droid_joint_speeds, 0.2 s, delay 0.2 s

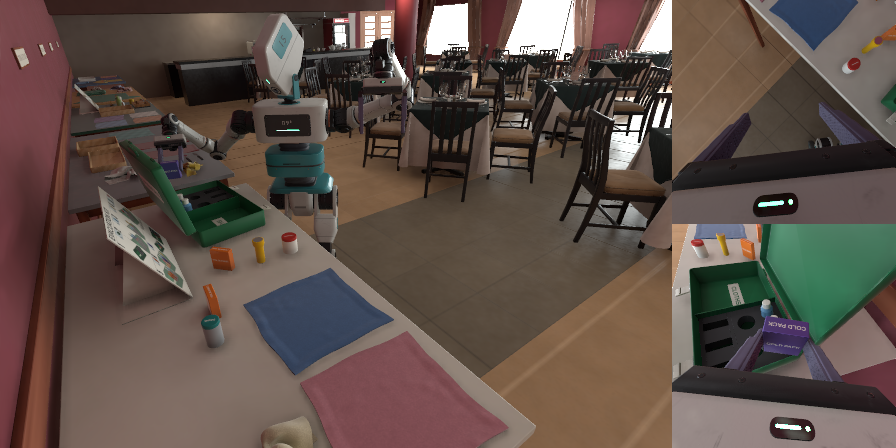R joints -40 37 87 122 100 -94 -31, 271 -514 978, 73 22 -65, 28 -96 -2, 70. L joints 129 57 -87 78 -83 112 -157, 486 400 1189, 31 0 -95, 0 -100 0, 128. Torso joints 302. Base. Camera 1729 348 1500, -87 -8 -48, -8 100 -3

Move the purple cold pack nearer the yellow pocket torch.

[0.26, 0.23, -0.66, 0.14, -0.09, 0.45, 0.12, 0.49, 0.00, 0.00, 0.00, 0.00, 0.00, 0.00, 0.00, 0.00, 0.000, 0.000, 0.000, 0.00]
